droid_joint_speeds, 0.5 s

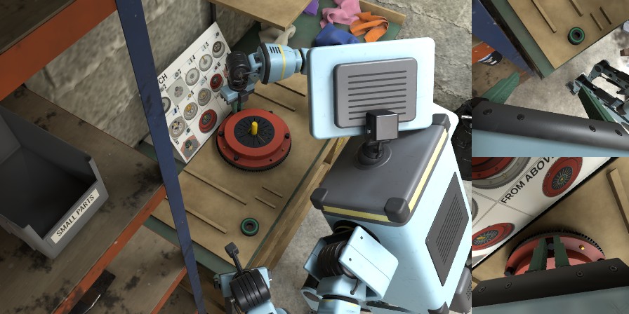R joints 130 19 -89 63 -86 95 -112, 643 -136 71, 0 0 -100, -39 -92 0, 14. L joints 149 115 -79 138 119 -93 -16, 289 398 154, 33 -35 -88, -72 -70 0, 110. Torso joints 304. Base. Camera 89 724 1237, 31 -48 -82, -84 -55 0

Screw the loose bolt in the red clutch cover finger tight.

[0.03, 0.03, -0.05, 0.05, 0.04, -0.03, 1.15, 1.00, 0.00, 0.00, 0.00, 0.00, 0.00, 0.00, 0.00, 0.00, 0.000, 0.000, 0.000, 0.000]
